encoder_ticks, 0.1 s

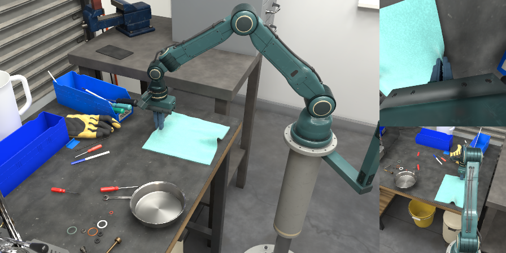R joints 26 42 88 0 51 -76, 472 -234 921, 0 0 -100, 76 -65 0, 4. Camera 741 771 1675, -29 -75 -59, -94 35 0
2347,2521,3046,2051,2623,1188,4

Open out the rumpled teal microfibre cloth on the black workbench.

2348,2521,3046,2051,2623,1188,29
